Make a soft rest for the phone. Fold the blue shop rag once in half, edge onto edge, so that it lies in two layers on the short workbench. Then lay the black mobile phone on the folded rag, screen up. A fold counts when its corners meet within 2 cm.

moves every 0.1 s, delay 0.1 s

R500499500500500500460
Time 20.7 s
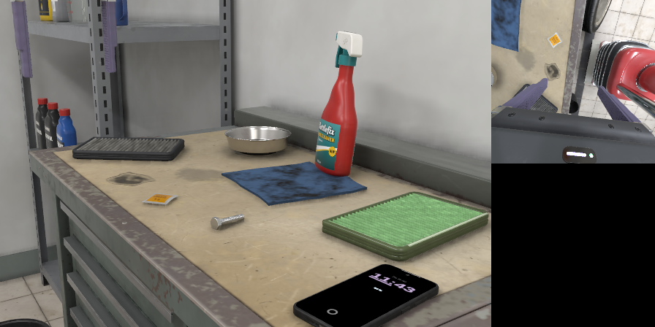C514 R425523494499600499416499446128

R506501500500495499460
R515504500500488499460
R522507499500483498500
R525509499500481498460
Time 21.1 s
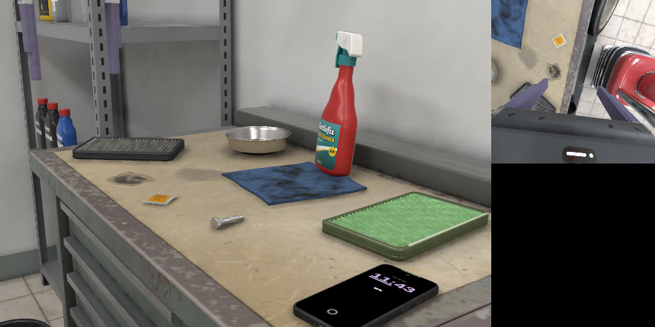C514 R429525494500600500422500438120

R525509499500480497460
R526509499500480497463
R525508499501480497500
R526508499500480497500
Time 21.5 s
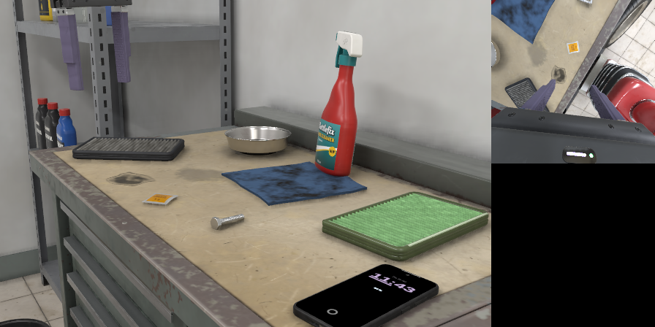C514 R439529494503600501442502418087

R526508500500480497500
R525509500500481497500
R525509499501481497500
R525508500500480497500
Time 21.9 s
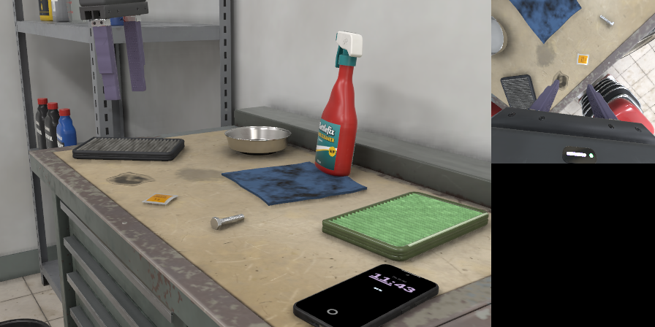C514 R450532494506600503467505406070

R525508500500480497500
R525508500500480497500
R525508499500480497500
R526509500500480497500
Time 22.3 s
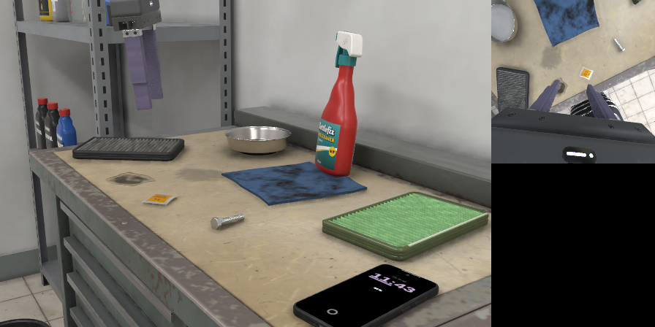C514 R460536494508600505496506400070

R525508500501480497500
R525508500501480498500
R525508499500481497500
R525509499500481497500
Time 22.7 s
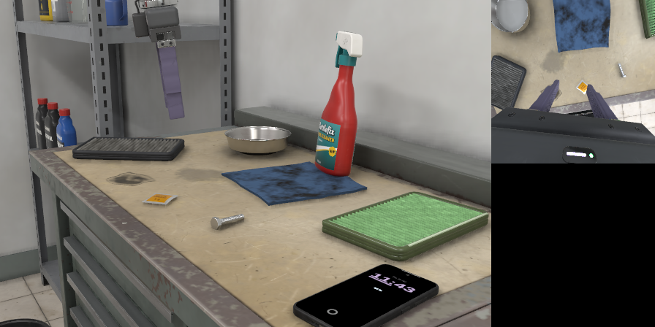C514 R470540494509599509524507403070

R525508500500480497500
R525509500500480497500
R525508500500480497500
R524508500500480497500
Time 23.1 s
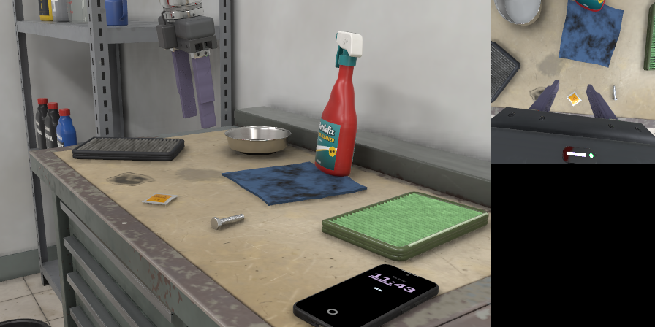C514 R480544494510599512550505414070

R525509500500480497500
R525509500501481497500
R525509500501481497500
R524508500500480497500
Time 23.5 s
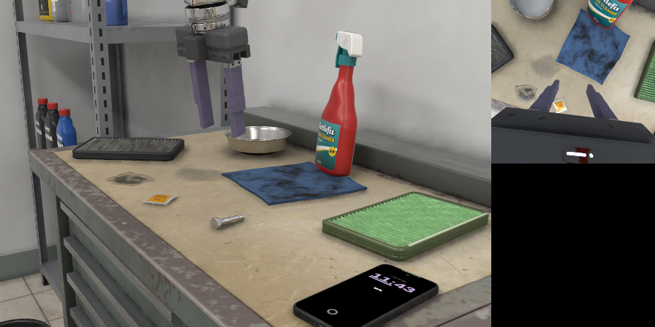C514 R490548494509598515572504431070

R523509500500480498500
R523510500500480498500
R523511500501481497500
R523511500501483497500
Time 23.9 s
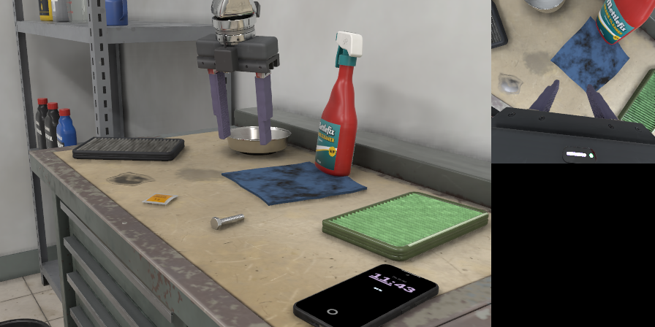C514 R500552494507598518589502454070

R526514499500488498500
R531519499
R531521500
R525518500
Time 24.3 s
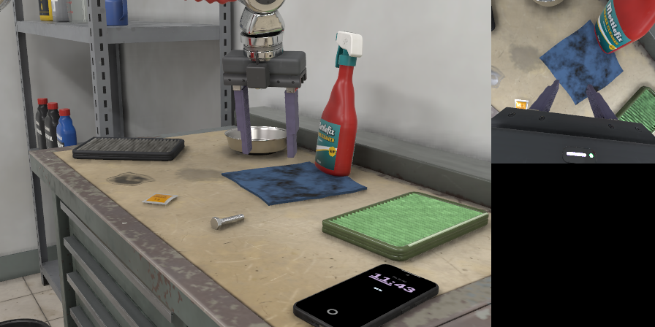C514 R511559494506598519595500468070

R515511500
R507504500
hold
hold
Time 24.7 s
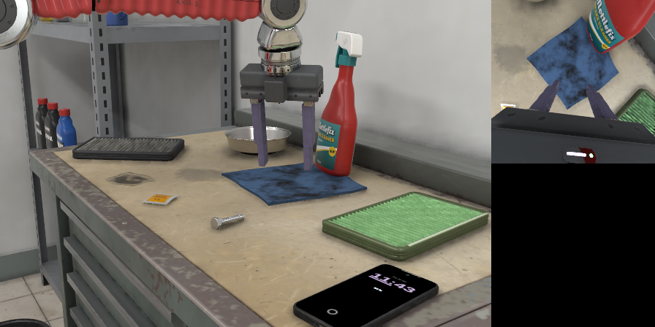C514 R516563494507598519595500467070

hold
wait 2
R500498500
hold
hold
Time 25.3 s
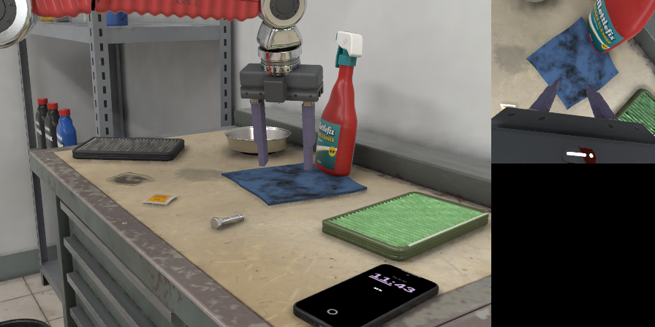C514 R516563494507598519594500467070

R500501500
R498509500
R497518500
R497520500
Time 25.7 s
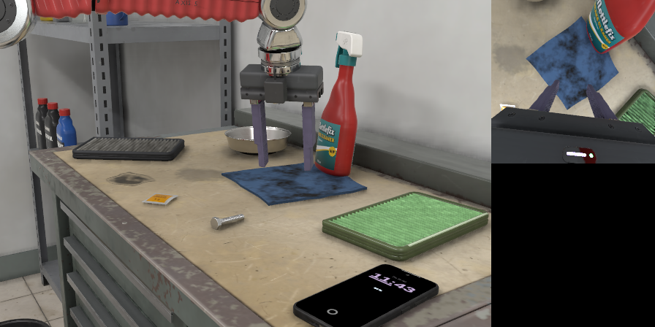C514 R516564494507598519594500467070

R498518500
R499514500
R499511500
R498506496500499500500
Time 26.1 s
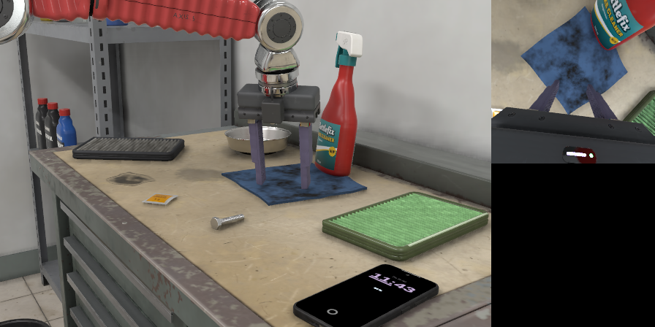C514 R515572494507598519594500467070

R497502491500498500500
R497501487500498500500
R497501487500498500500
R496501487500498500500
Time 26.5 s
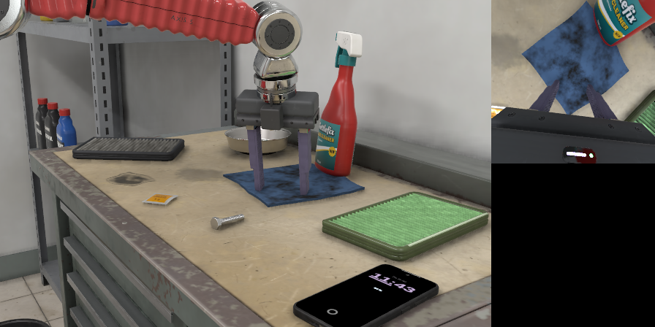C514 R515573491507598520595500469070

R496500489500498500500
R497501492
hold
hold
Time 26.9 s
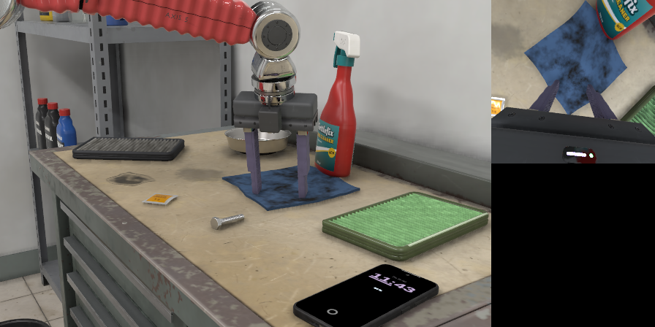C514 R514573487506598521596500471070

hold
hold
R498501493499498500500
R496501486499497500500
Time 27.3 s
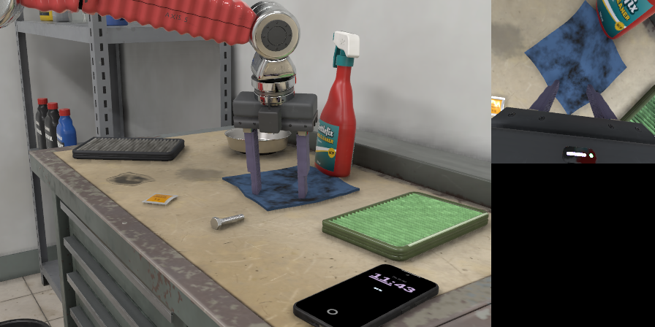C514 R514573487506598521596500471070

R495500481499497500500
R495500482500497500500
R496501483500497500500
R496501485
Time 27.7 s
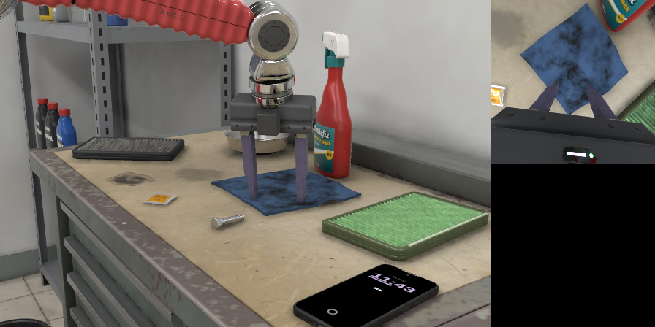C514 R512573481505598520597500475070

R497500490499499500500
R499501496499499500500
hold
hold
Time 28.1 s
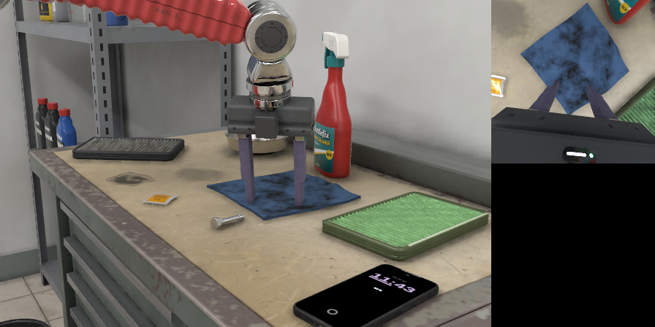C514 R511573477505598520597500477070

hold
R500490500
R499480501500500500490
R495476505500504500490
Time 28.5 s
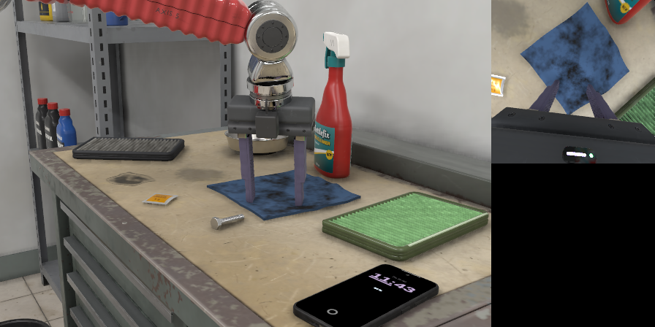C514 R511573477505598520597500477070

R491481510500508500460
R487488514500513500460
R484493517501516500460
R481496518501518500500
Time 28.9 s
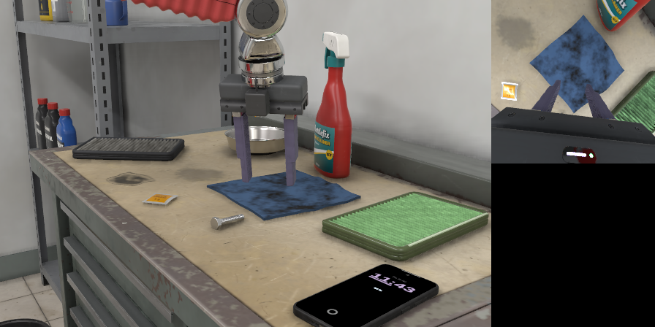C514 R508565480507598520595500467059

R480497519500518500500
R481498519500518500500
R481498520501518500500
R481497519501518500500
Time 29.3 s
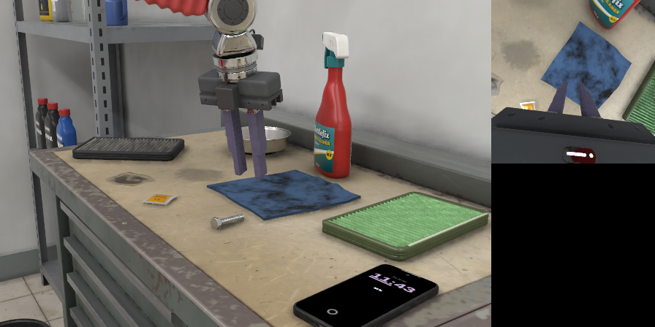C514 R500565487512598518583500445029

R480497519500517500500
R481497519500517500500
R481498519501518500500
R483498517501516500500
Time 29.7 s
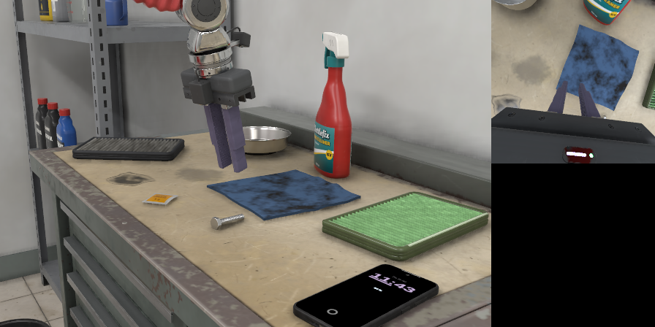C514 R493564495517598514567500426029

R486498513500513500500
R492499508500507500500
hold
hold
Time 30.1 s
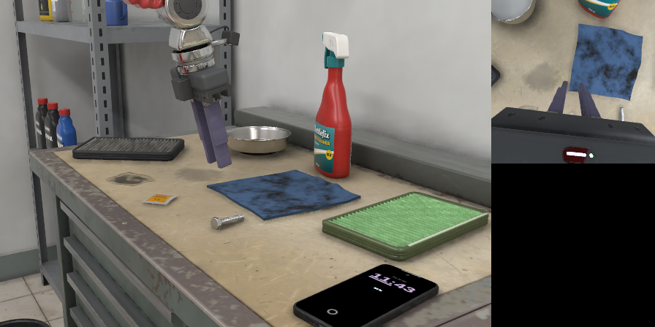C514 R487564500519597511552500415029

hold
R501508501
R502516502500501500500
R502520502
R501517501
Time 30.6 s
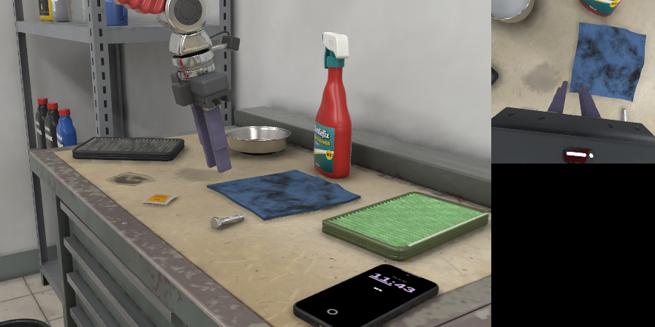C514 R487567501519597511552500414029

R500514501
R500510501
R500505500
hold
